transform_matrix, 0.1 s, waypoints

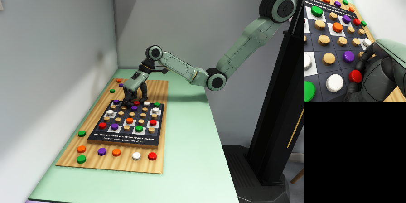R 713 101 26, 0 0 -100, 81 58 0, 20, tips 22 28 129, 24 82 131, 8 53 80, -13 50 71. Base. Camera 673 979 527, -4 -87 -48, -100 4 1
matrix: -0.582 0.813 -0.003 0.713 0.813 0.582 0.000 0.101 0.001 -0.002 -1.000 0.026; gripper: 0.020; thumb: 0.022 0.028 0.129; index: 0.024 0.082 0.131; middle: 0.008 0.053 0.080; ring: -0.013 0.050 0.071
base: 0.000 0.000 0.000

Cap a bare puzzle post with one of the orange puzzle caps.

matrix: -0.588 0.809 0.002 0.713 0.809 0.588 0.000 0.101 -0.002 0.001 -1.000 0.026; thumb: 0.022 0.029 0.129; index: 0.023 0.083 0.131; middle: 0.008 0.053 0.087; ring: -0.013 0.049 0.077
